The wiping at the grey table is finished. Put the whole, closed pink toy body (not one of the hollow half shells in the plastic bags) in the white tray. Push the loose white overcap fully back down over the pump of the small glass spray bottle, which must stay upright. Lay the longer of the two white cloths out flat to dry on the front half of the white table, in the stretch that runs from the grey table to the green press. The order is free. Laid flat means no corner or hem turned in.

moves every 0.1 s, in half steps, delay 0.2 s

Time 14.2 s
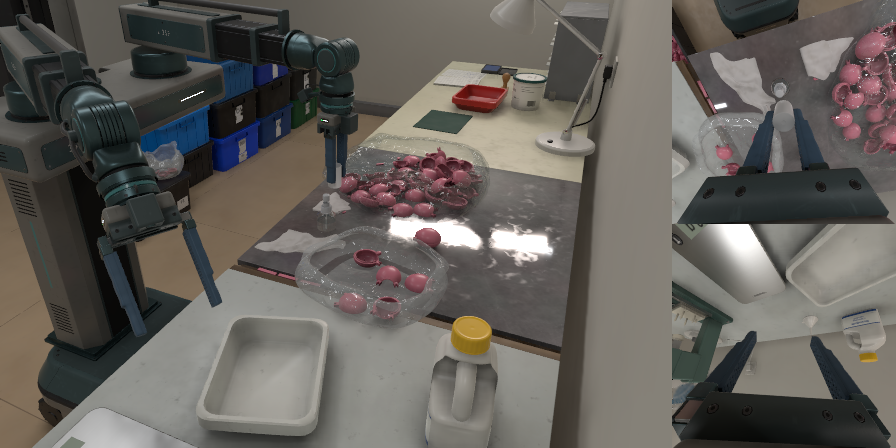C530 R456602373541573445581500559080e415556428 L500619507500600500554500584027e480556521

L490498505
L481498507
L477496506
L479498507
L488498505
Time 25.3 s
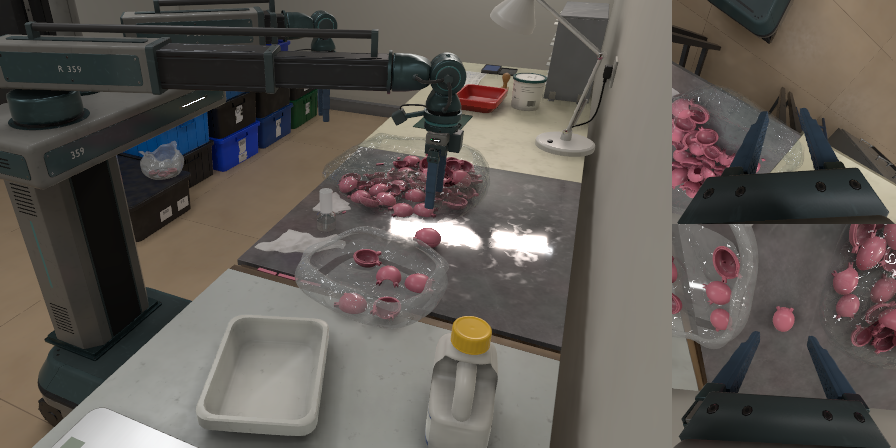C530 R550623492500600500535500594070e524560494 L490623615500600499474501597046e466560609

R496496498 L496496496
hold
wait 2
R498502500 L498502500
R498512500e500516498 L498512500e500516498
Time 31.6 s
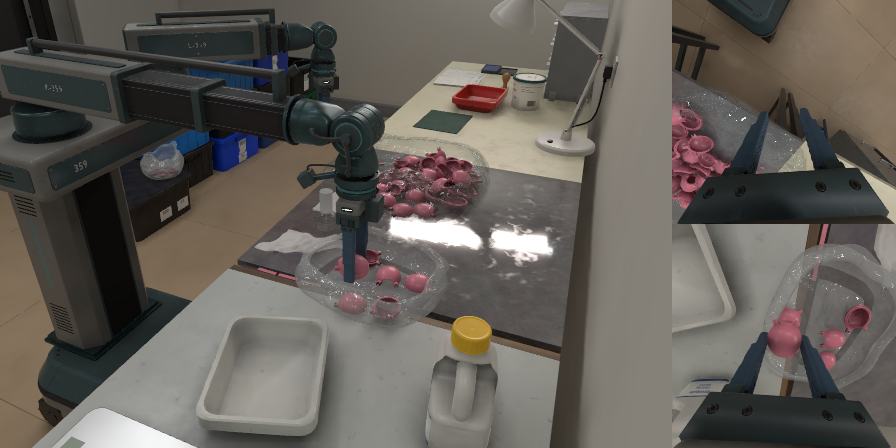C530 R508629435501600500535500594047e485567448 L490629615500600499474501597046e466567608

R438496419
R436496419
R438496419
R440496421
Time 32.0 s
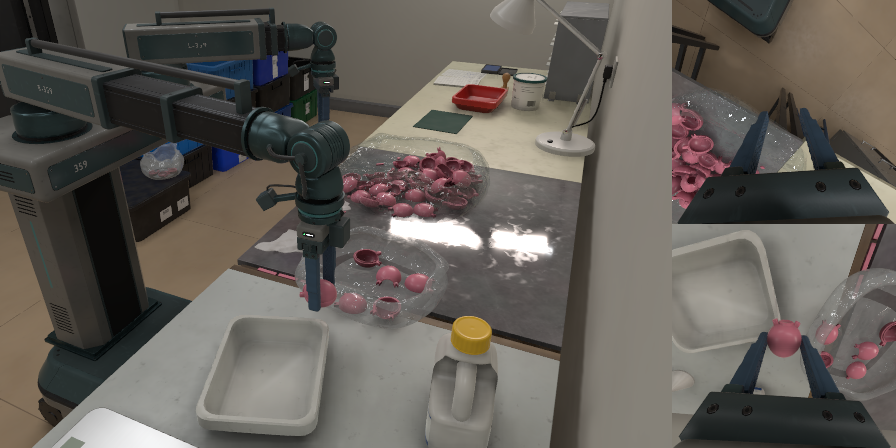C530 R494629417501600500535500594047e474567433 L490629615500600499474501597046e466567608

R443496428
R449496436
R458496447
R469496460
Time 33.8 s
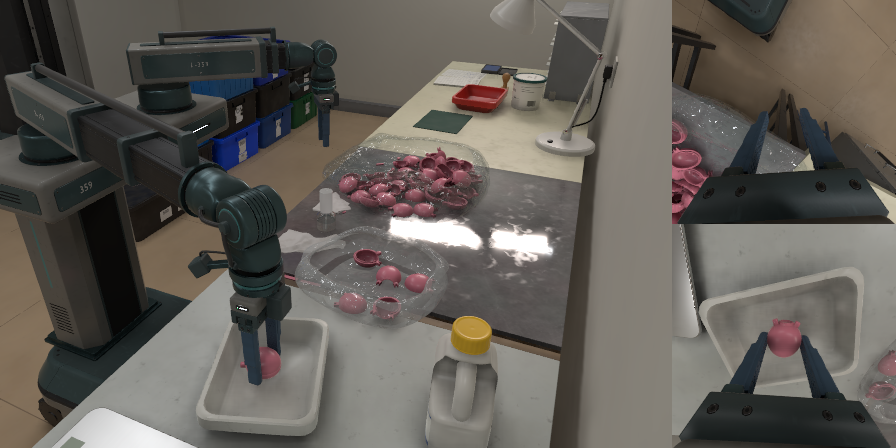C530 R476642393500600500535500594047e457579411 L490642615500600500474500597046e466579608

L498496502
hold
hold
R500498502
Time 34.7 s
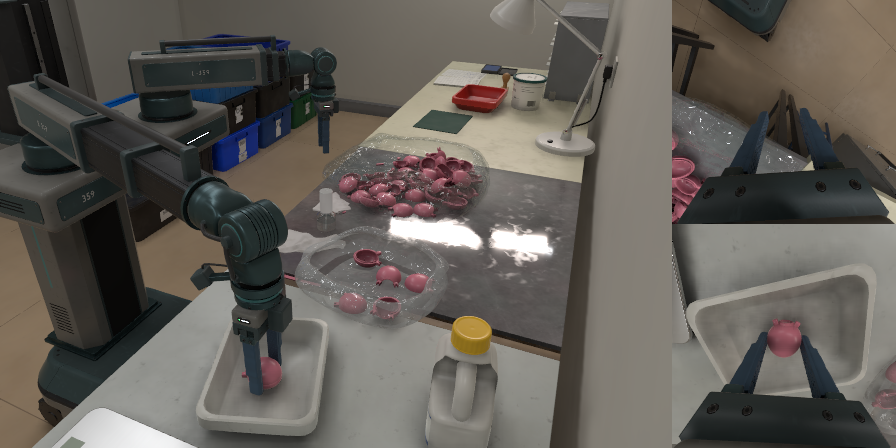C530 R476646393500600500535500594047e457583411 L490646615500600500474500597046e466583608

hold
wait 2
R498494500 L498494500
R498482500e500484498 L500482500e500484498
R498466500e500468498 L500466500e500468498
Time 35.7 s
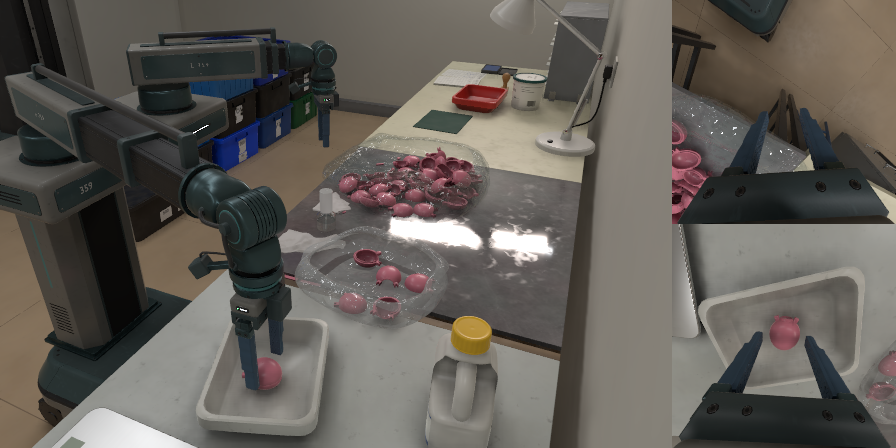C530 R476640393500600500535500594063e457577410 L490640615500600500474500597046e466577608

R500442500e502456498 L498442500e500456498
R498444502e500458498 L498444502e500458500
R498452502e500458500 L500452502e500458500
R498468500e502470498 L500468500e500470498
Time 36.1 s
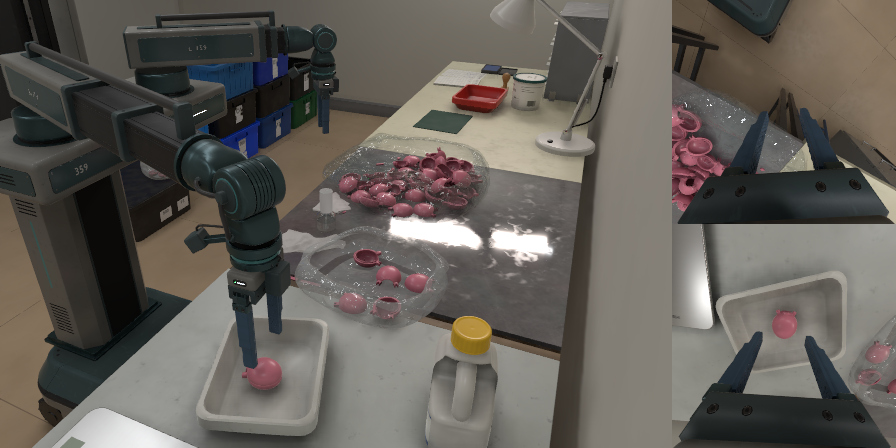C530 R476631393500600500535500594063e457567410 L490631615500600500474500597046e466567608

L498488500
hold
hold
hold
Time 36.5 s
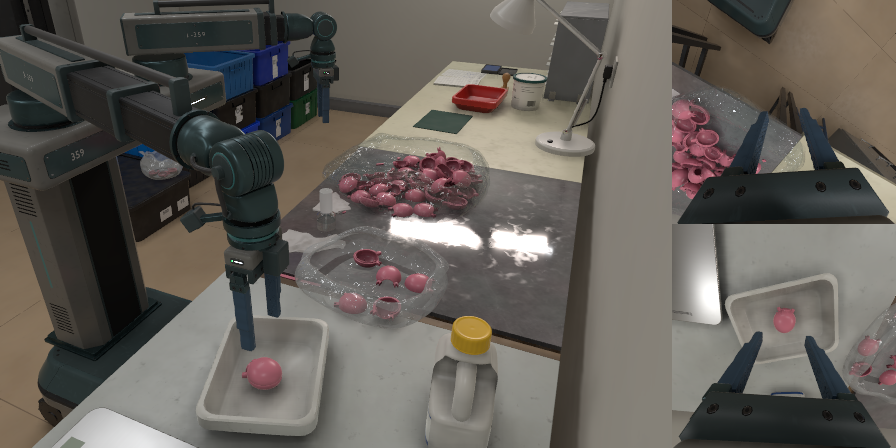C530 R476623393500600500535500594063e457561411 L490623615500600500474500597046e466561608

R502498526500498500460
R508498555500496500460
R512496581500496500460
R513498593500494500500
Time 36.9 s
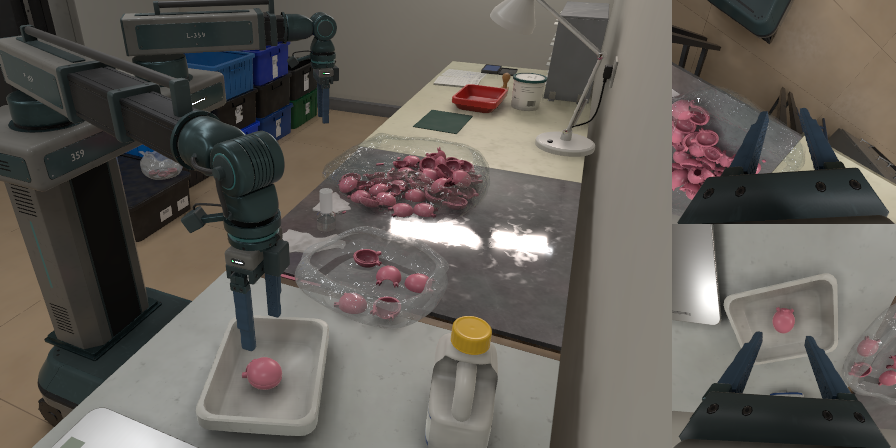C530 R476624395500600500535500594063e457561412 L490624614500600500474500597046e466561608

R515498601500492500473
R515498601500494500500
R515498601502494500500
R515498601502494500500
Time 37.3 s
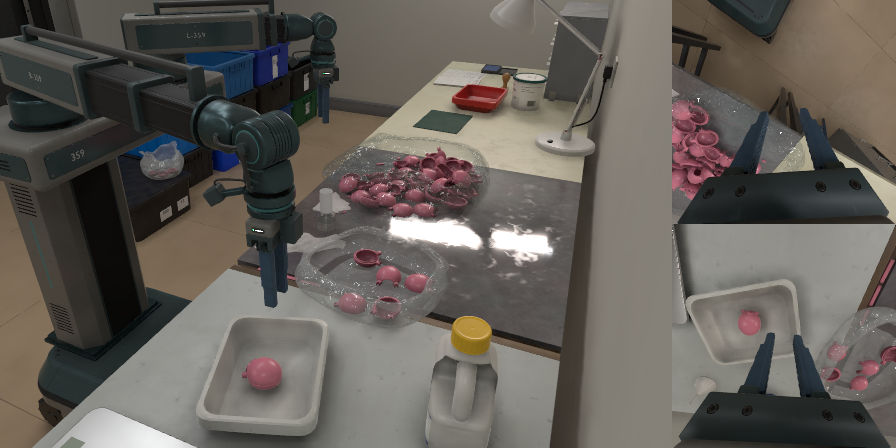C530 R479624415500600499530501595022e459561430 L490624615500600500474500597046e466561608

R515498597500494498500
R517498599500492498500
R515498599502494500500
R515498597502494500500
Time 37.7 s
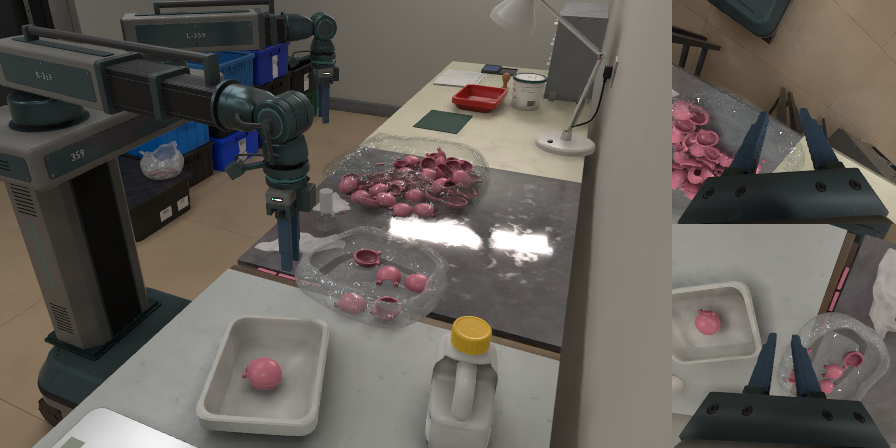C530 R483624437500600499526501597021e460561450 L490624615500600500474500597046e466561608

R515498599502492500500
R515498601502494500500
R515498599500494500500
R515498597500494498500
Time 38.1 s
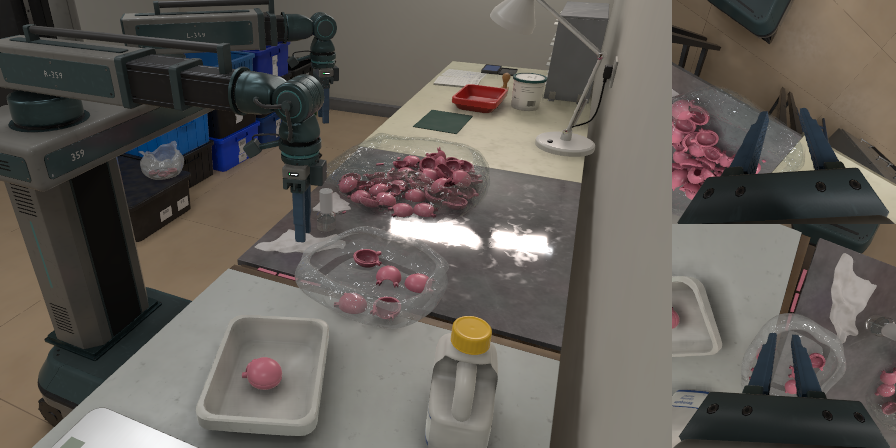C530 R486624456500600500521500598021e463561468 L490624615500600500474500597046e466561608

R513498591502494498500
R512498581502494500500
R509498565
R507498547502496500500
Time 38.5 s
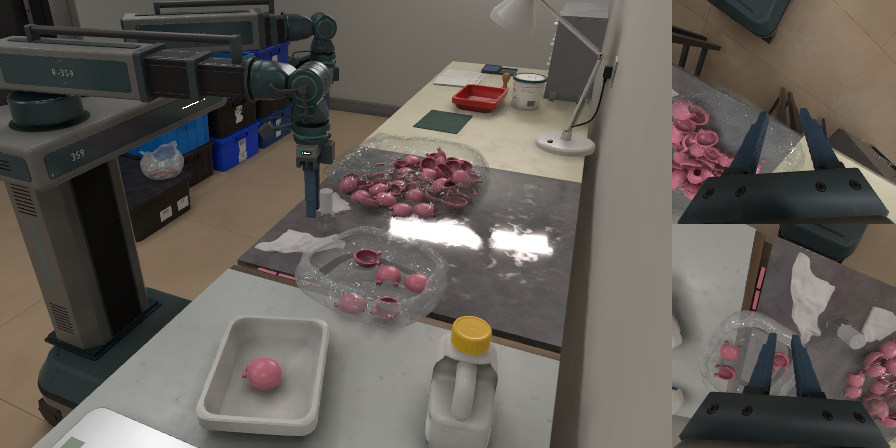C530 R490624478500600499517501599021e465561486 L490624615500600500474500597046e466561608

R502498524
R499498508
hold
hold
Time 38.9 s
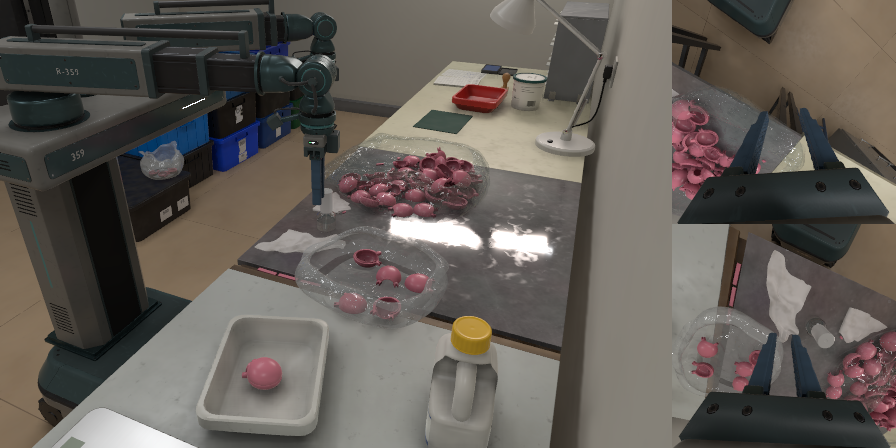C530 R492624491500600500513500599021e466561494 L490624615500600499474501597046e466561608

L498498500
R498506498e500508500 L498506500e500508498
R498522498e500524500 L498520500e500524498
R500536500e500536502 L498536500e500536498
R500548500e500544502 L500548500e500544498
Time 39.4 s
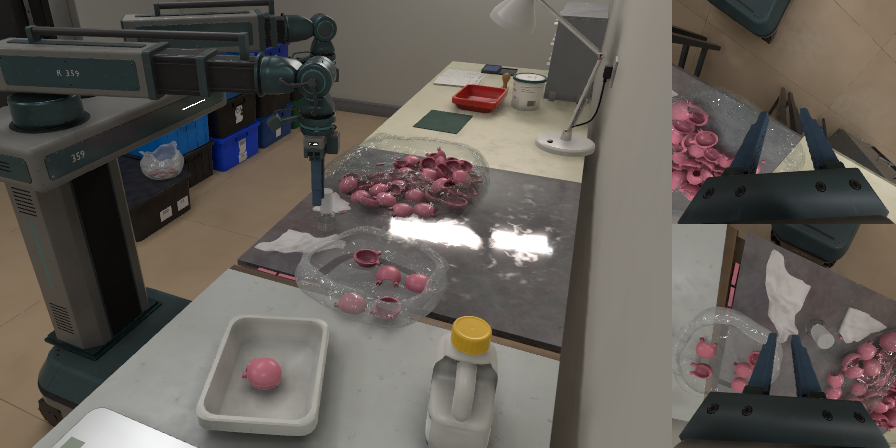C530 R492625492500600501513500599021e466561494 L490625615500600499474500597046e466561608

R498554500e498544502 L500554500e500544498
R498554500e498542502 L498554500e500542498
R498552500e498542502 L498552500e498542498
R498554500e498544502 L498554500e500544498
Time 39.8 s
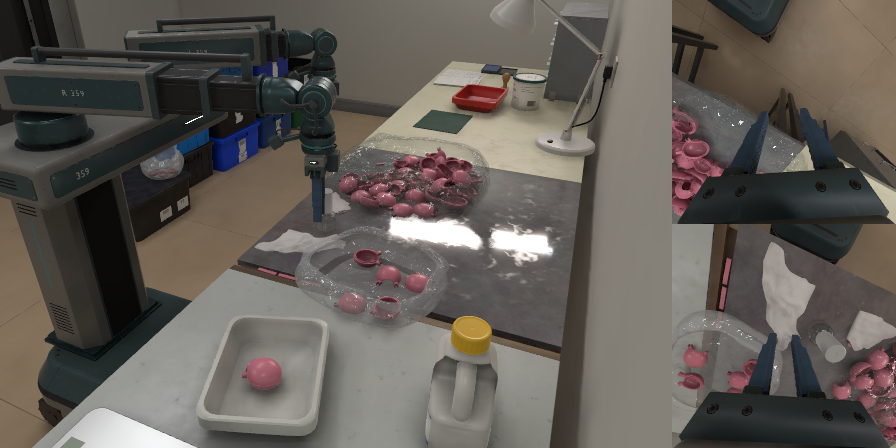C530 R492635492500600500513500599021e467571494 L490635615500600500474500597046e466571608

R498554500e498542502 L498554500e500542498
R498548500e498542502 L498548500e500542498
R498536500e500538500 L498536500e500538498
hold
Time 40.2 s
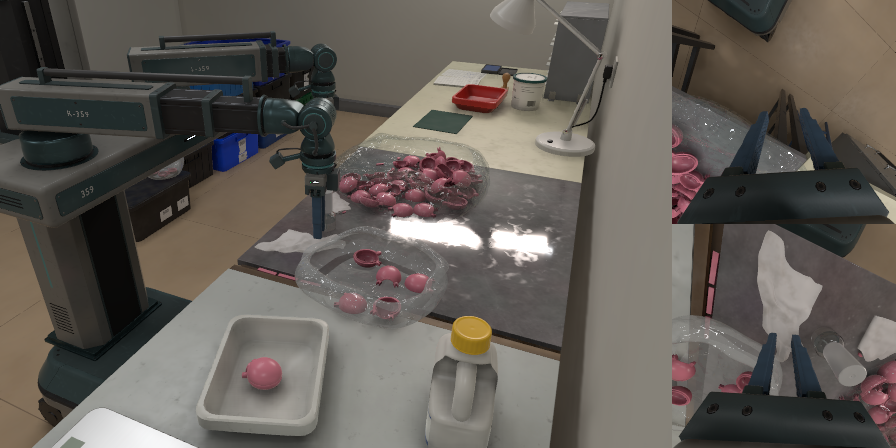C530 R492645492500600500513500599021e466581494 L490645615500600500474500597046e466581608

L498500500
hold
hold
hold
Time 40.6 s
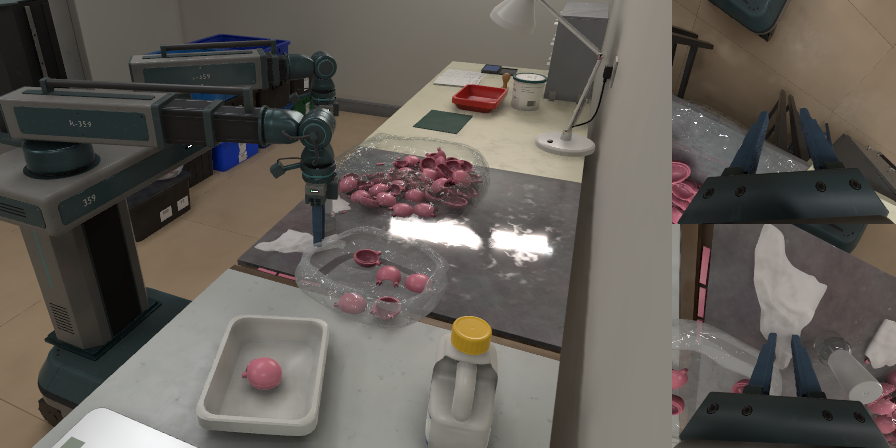C530 R492648492500600501513500599021e466585494 L490648615500600499474500597046e466585608

R498500500
L498502500
R500502500 L498502500
R500504500 L498504500
R498506500 L500506500
R498504500 L500504500
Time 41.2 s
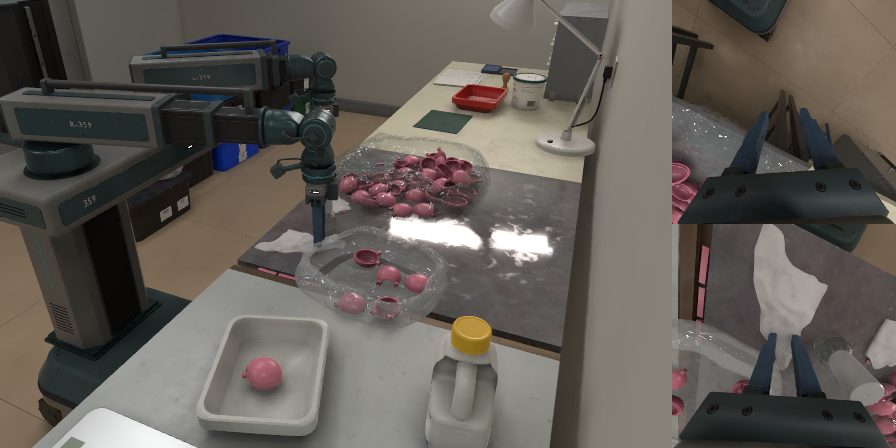C530 R492649492500600501513500599021e466586494 L490649615500600499474501597046e466586608

R498502498 L498502500
R498498500 L498498500
hold
hold
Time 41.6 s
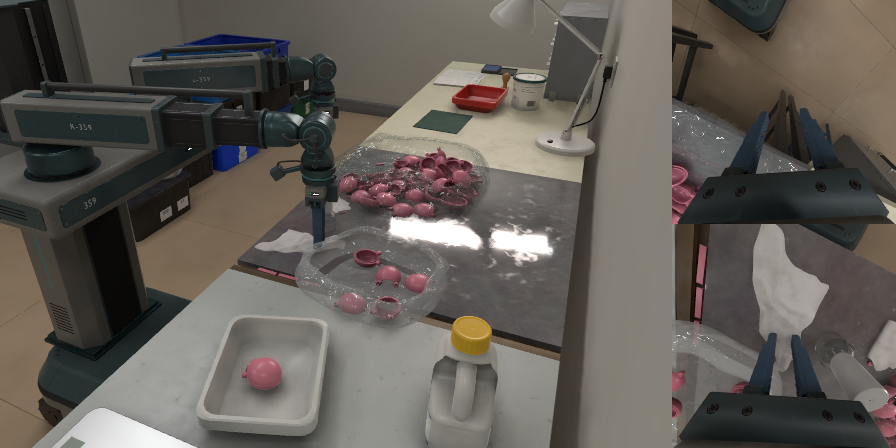C530 R492650492500600500513500599021e467587494 L490650615500600499474501597046e466587608

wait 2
R500498500500500500493
R500498500500500500490
R502498498
R502498498502500500490
R502498500502500500493
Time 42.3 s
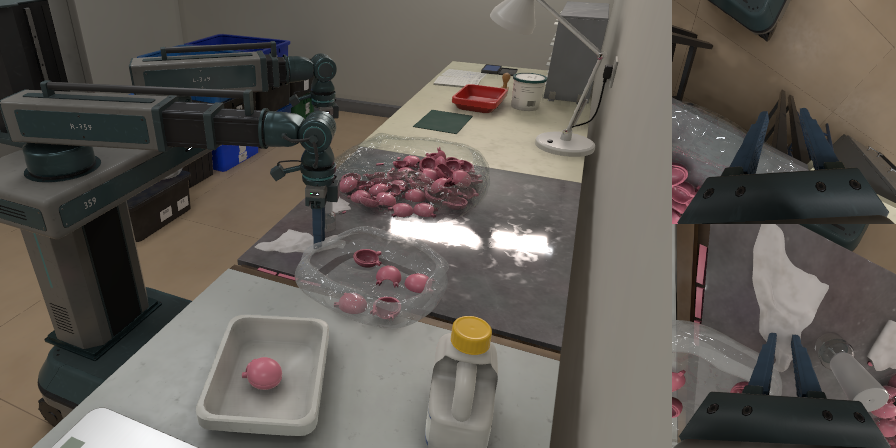C530 R492650492500600500513500599020e467587495 L490650615500600499474501597046e466587608

R504498500500500500494
hold
R502498498
hold
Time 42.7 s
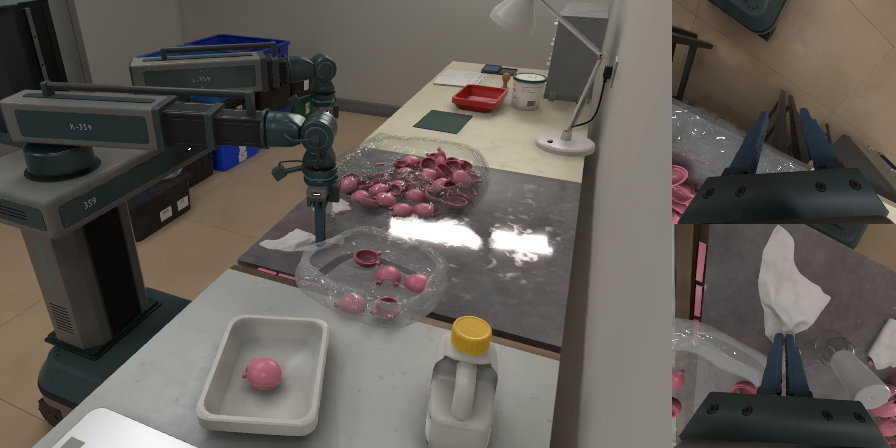C530 R492650492499600500513500599004e467587494 L490650615500600499474501597046e466587608

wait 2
R502496500 L500496498
R502490500e500492500 L500490498e500492500
R500478500e500480500 L500478500e500480500
R498464500e498466500 L498464500e500466500
R498452500e498460500 L498452500e500460500
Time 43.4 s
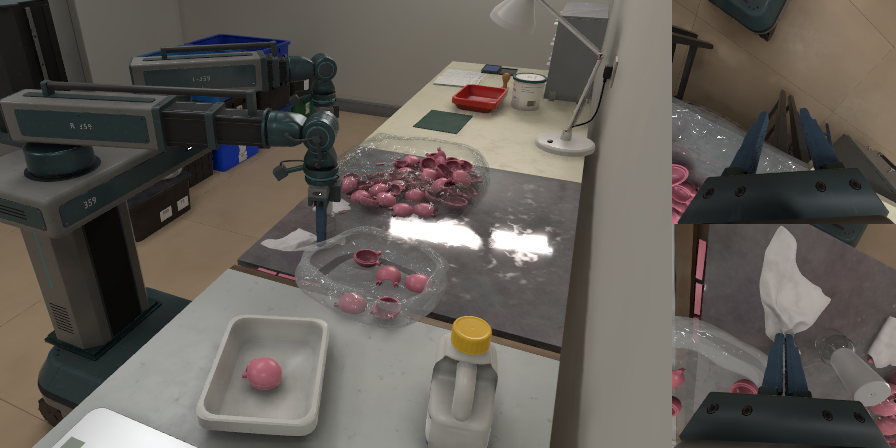C530 R493650492499600501513500599003e468586494 L490650615500600499474501597046e466586608

R498442500e498456500 L498442500e500456500
R498440500e498456500 L498440500e500456500
R498440500e498454500 L498440500e500454500
R498442500e498456500 L498442500e500456500
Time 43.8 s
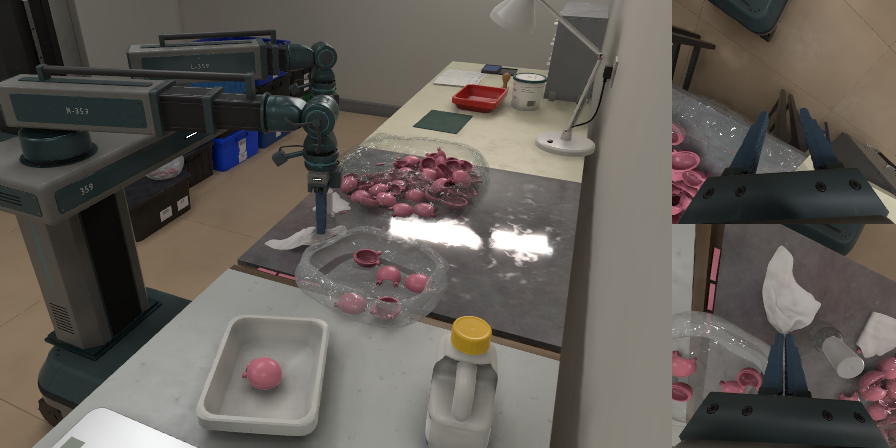C530 R493641492499600501513500599002e468578494 L490641615500600499474501597046e466578608

R498442500e498458500 L498440500e500458500
R498440500e498458500 L498440500e500458500
R498440500e500458500 L498440500e500458500
R498444500e500458500 L498442500e500458500
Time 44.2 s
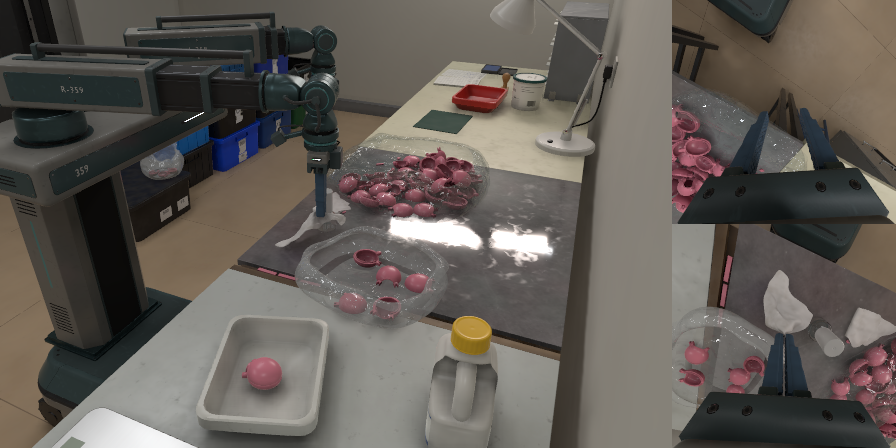C530 R493632492499600501513499599002e468568494 L490632615500600499474501597046e466568608

R498442498e500458500 L498442500e500458500
R498444498e500458500 L498444500e500458500
R498450500e500456500 L498450500e500456500
R498462500e500466500 L498462500e500466500
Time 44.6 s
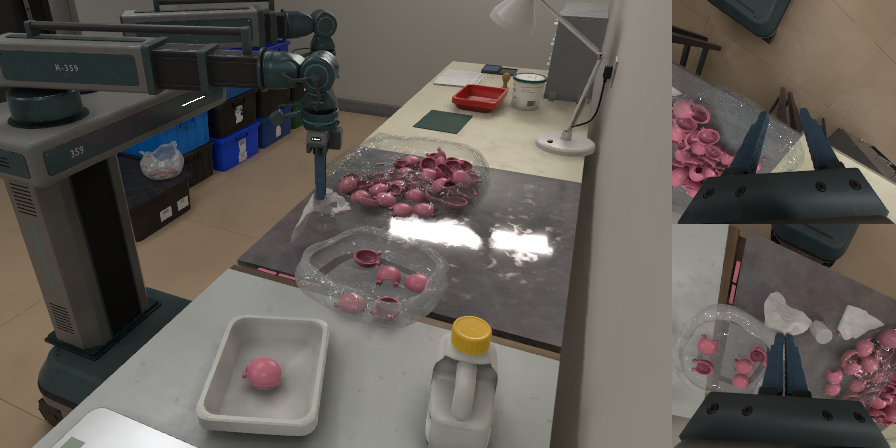C530 R493622492499600501513500599002e468558494 L490622615500600499474501597046e466558608

R498482500 L498482500
hold
hold
hold
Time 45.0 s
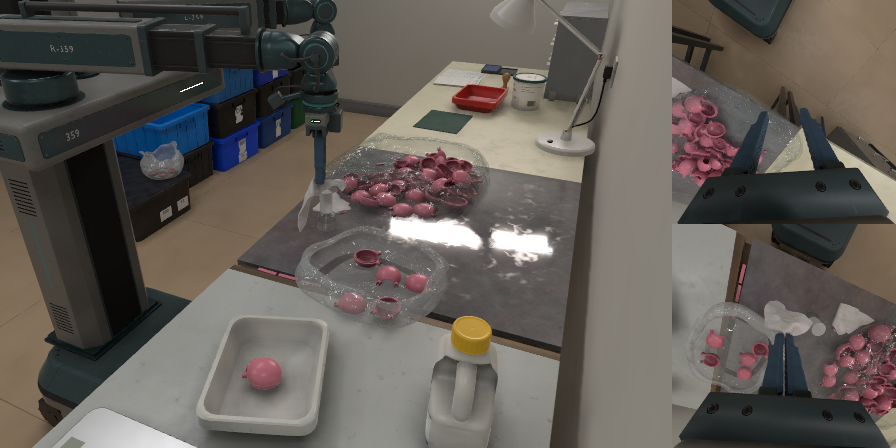C530 R493613492499600501513500599002e468551494 L490613615500600499474501597046e466551608

R475496486500498500500
R450496472500496500500
R429496457500494498500
R420498448500492498500
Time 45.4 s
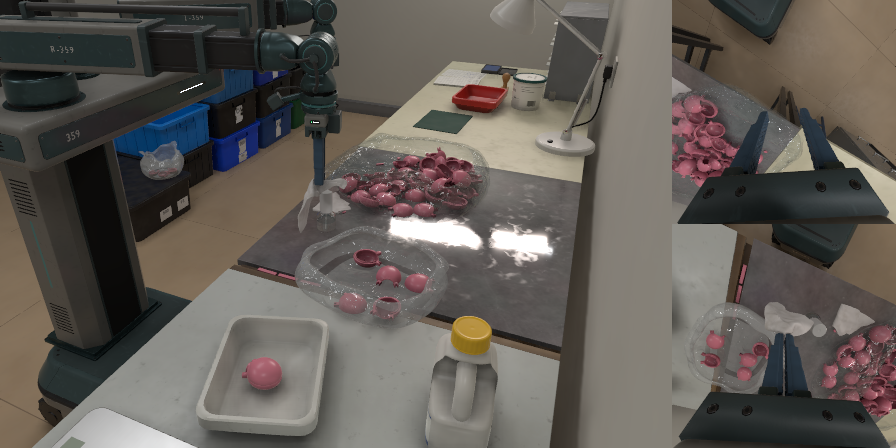C530 R491614490499600500513500599002e466551493 L490614615500600499474501597046e466551608

R414498444500492500500
R412498439498492502500
R416498438498492500500
R418498436500492500500
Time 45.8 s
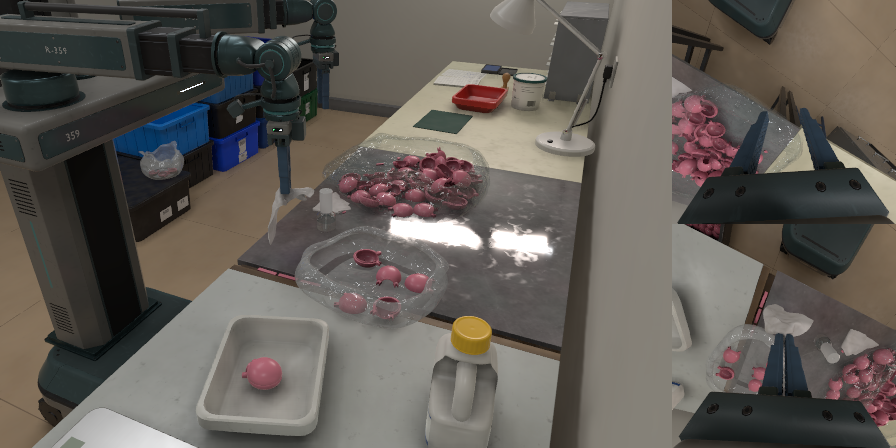C530 R477614481500600501508499600002e449551485 L490614615500600499474501597046e466551608

R419498434500492500500
R421498432498492500500
R423498430498492502500
R425498430498492502500
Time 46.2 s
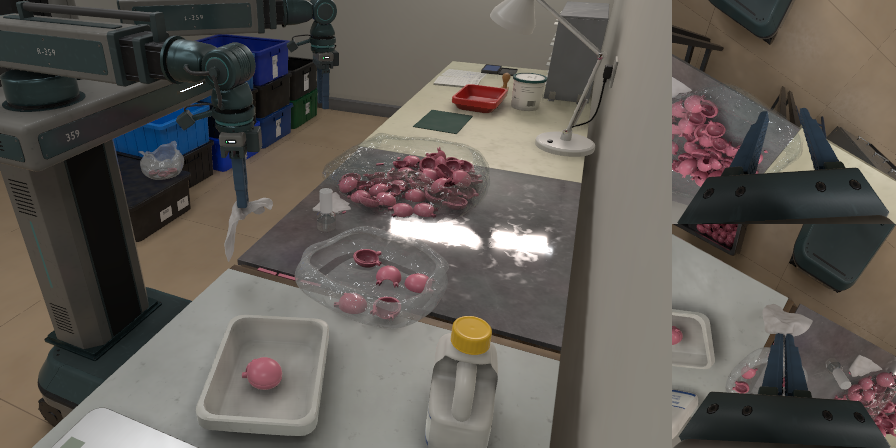C530 R456614465500600501501499600002e433551475 L490614615500600499474501597046e466551608

R425498428498490500500
R425498428498490500500
R427498429498490502500
R429498429500490502500 L500498500
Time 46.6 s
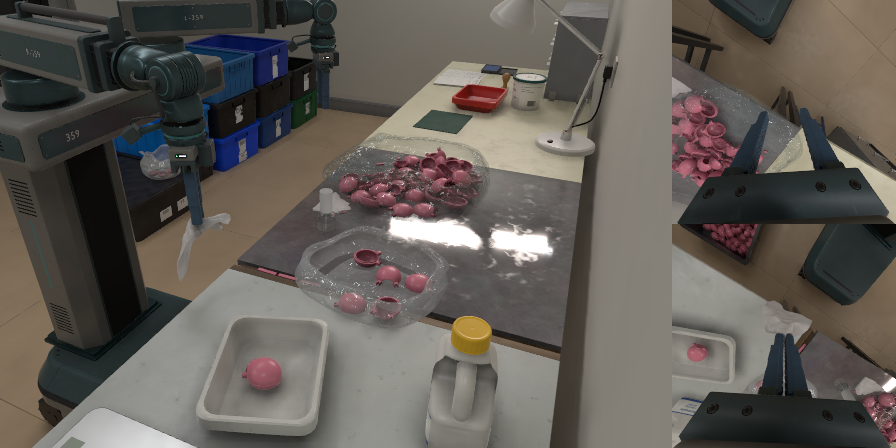C530 R440614449501600500494500600002e418551464 L490614615500600499474501597046e466551608

R435498431500492500500
R444498438498494500500
R456498449498494502500
R467498461498496502500
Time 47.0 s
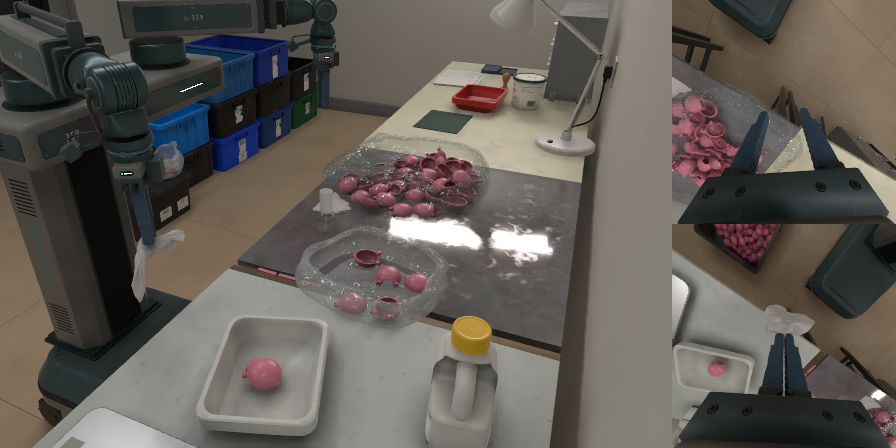C530 R426614435500600501488499599002e407551452 L490614615500600499474501597046e466551608

R481498481
R494498496500498500500
hold
hold
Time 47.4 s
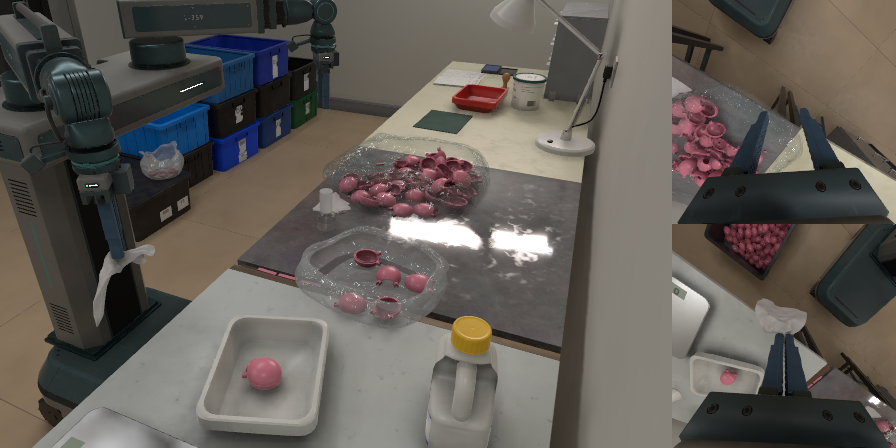C530 R417614425500600500484500599002e401551445 L490614615500600499474501597046e466551608

hold
hold
hold
hold
